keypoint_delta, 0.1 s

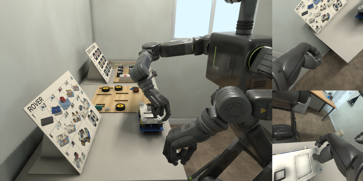R 108 460 816, 0 100 0, 81 0 -59, 30, tips 15 24 124, 24 69 125, 7 70 125, -10 40 66, -21 39 59. L 123 400 460, 0 100 0, 97 0 -23, 5, tips 15 -37 124, 24 -56 125, 6 -57 125, -10 -40 66, -22 -39 60. Base. Camera 551, 0 38 93, 100 0 0

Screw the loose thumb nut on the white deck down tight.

R500500498486500474514500526t500500500i500500500l500500500 L500500500504500498495500500t500501500i500500500m499501500r500500500l500500500
